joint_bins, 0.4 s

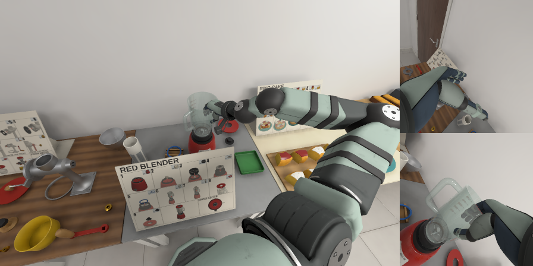R joints 145 76 47 131 49 25 -49, 495 -285 297, 34 3 -94, 93 10 34, 27, tips 13 20 105, 18 58 106, 3 60 105, -10 60 102. L joints 168 47 67 80 74 -23 30, 491 263 693, 55 -77 -33, -70 -64 32, 81, tips 13 10 103, 18 -89 104, 3 -89 105, -11 -90 102. Torso joints 797. Base. Head -28 49. Camera 122 -38 708, 58 -31 -75, -48 -88 0

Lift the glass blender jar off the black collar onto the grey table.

128 128 128 128 128 128 128 39 128 132 128 128 122 128 128 123 128 128 123 128 128 128 128 128 128 128 128 255 128 128 128 128 128 128 128 128 128 128 128 128 128 128 128 128 128 128
